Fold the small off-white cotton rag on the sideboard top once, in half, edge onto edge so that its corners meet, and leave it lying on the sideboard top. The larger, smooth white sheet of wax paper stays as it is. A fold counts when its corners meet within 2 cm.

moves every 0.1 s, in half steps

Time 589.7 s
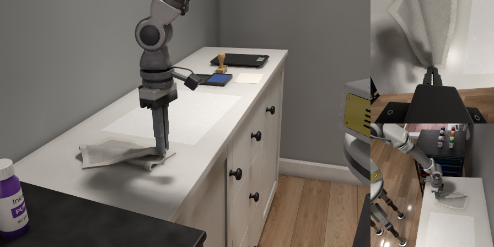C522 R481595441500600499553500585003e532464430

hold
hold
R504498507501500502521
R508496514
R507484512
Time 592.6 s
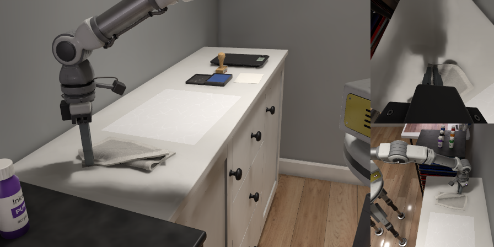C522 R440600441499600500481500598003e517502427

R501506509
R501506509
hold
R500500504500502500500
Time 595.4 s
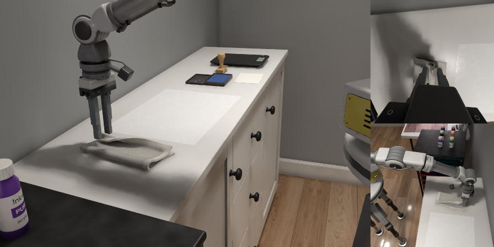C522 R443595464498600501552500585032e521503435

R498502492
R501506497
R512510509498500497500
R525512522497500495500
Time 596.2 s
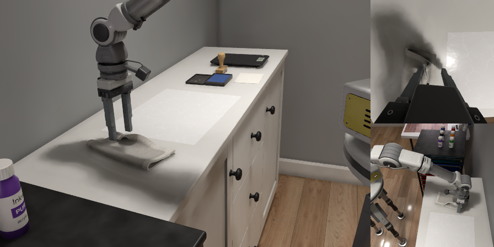C522 R454597469500600501552499586048e524495440

R569500475
R574500460
R574500452e528426500
R572500453e527436498
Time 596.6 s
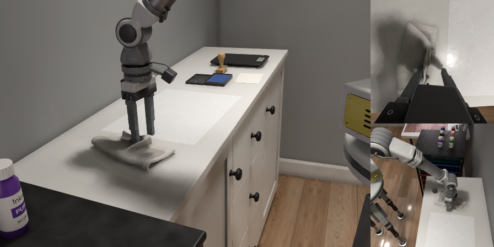C522 R470597461500600501552499586048e530478440

R565498461e522448494
R554492470499500498508e518456491
R538470477e520454490
R519442482499500498523e524446486
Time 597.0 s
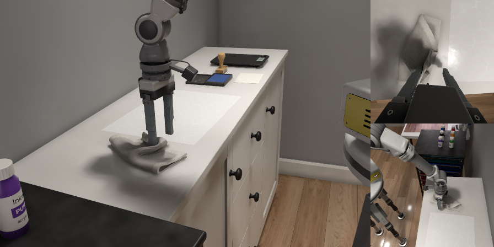C522 R480593455500600501552500585063e534467439

R499416479
R488402477500498500510
R481414476
R482436478499500498500
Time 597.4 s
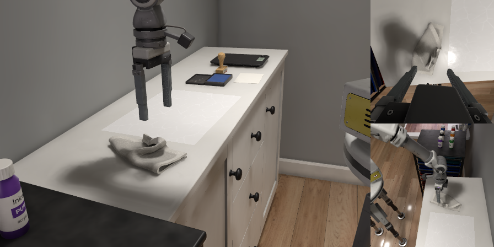C522 R477575450500600501551500586080e540456434

R487466487
R494488494
hold
hold
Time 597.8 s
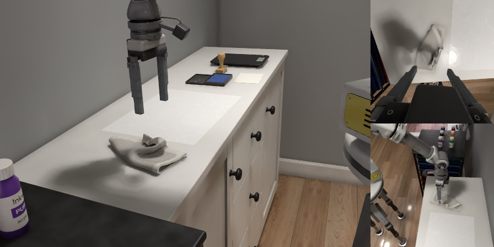C522 R476572449501600500552499586080e540454432

hold
R493522523498504501470
R485542541499508503500
R484552547500510500500
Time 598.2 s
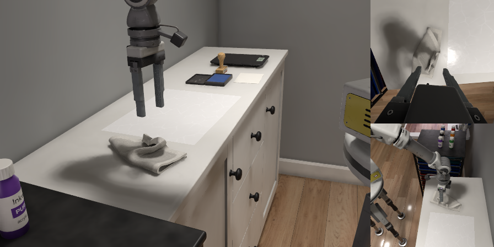C522 R474577454500600500555500584050e538458435

R487542533500510500500
R492526518
hold
hold
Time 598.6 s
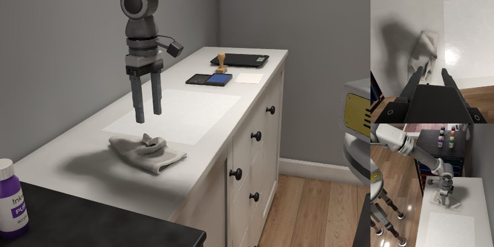C522 R473582458500600500558500582050e536464438

hold
R497528502501500502488
R494556506
R494568506
R496556505
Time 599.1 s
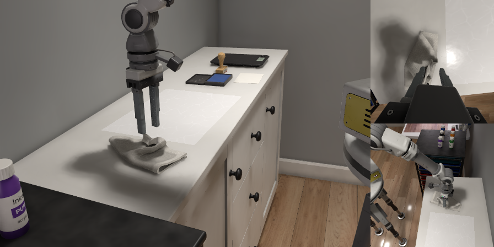C522 R472591459500600500558500582038e533470439

R498540504
R499528503500500500485
R501514502
R501506502500500500486
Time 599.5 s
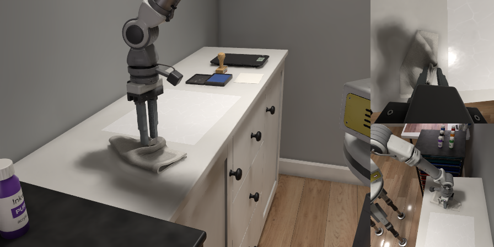C522 R472597459500600500558500582023e531475440

R503500505
R503500505500500500495
R503500505500500500495
R502500503
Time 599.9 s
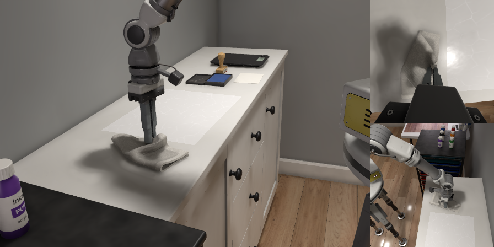C522 R472597460500600500558500582004e531475440

hold
R500496500
R493480500500500500490
R485462498
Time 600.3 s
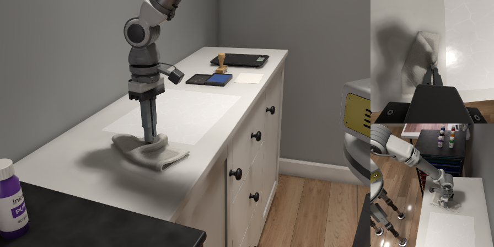C522 R472596460500600500558500582004e531474440

R474450492
R471452490
R479470492
R493490497
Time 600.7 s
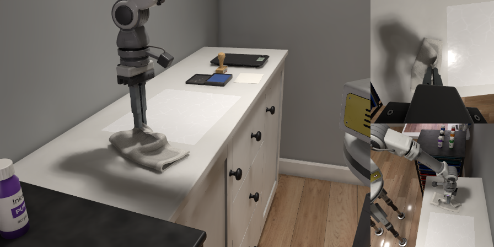C522 R467587459500600500558500582004e532471438

hold
hold
hold
R487476489
R474454476
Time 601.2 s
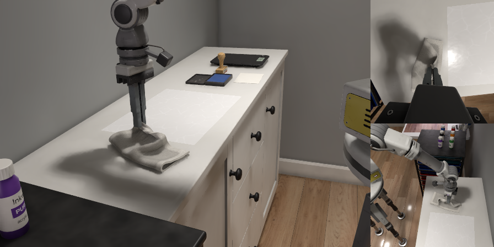C522 R466585458500600500558500582004e532470437

R463452466
R463468466
R461488470
R464502475
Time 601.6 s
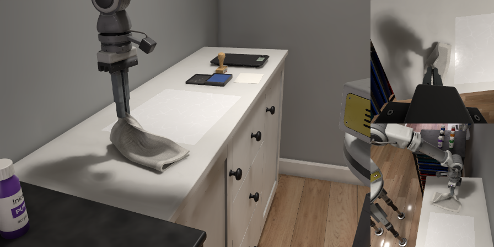C522 R459578451500600500558500582004e529470432

R476506484
hold
hold
hold
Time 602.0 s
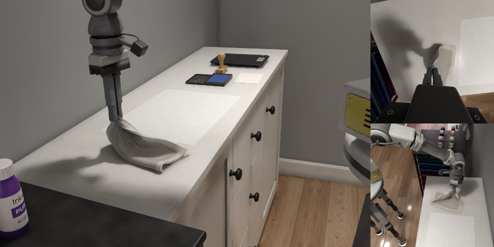C522 R456579449500600500558500582004e527472431

R499504503
R493518516
R487536533
R486548550500498500500
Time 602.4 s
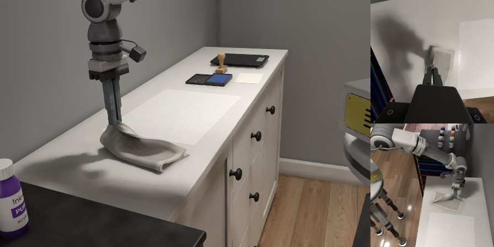C522 R454584454500600500557500582004e526477433

R489552560
R493552558
R495548547
R498530527
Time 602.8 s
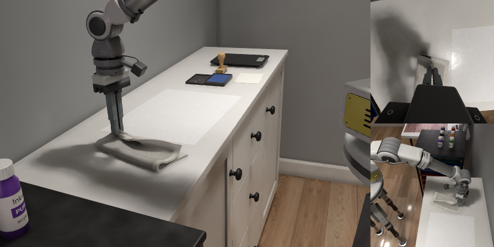C522 R453594465500600500557500582004e524490438

R500512512
hold
hold
hold
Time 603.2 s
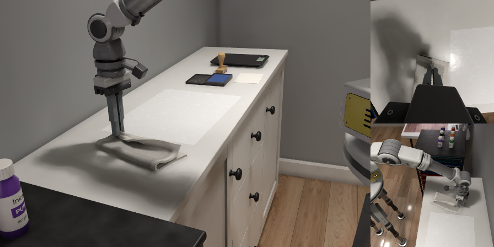C522 R453594465500600500557500582004e524492438

R501504502502500499510
R506508506501500497524
R509510511499502498500
R512506516498504501515
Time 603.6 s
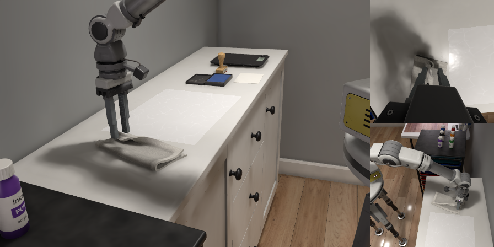C522 R454596467501600500558500582035e524493439

R517504520500506500500
R519500524500506500504
R522498529500506500500
R522494529500504500504
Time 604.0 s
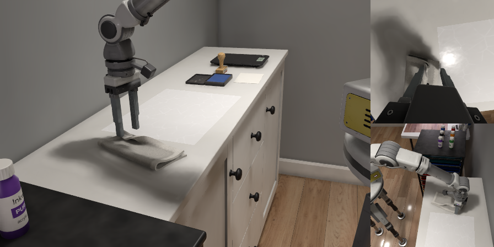C522 R458596472501600500561500579046e526491442

R518484522
R516472511500502500510
R517454497
R521438476500500500516
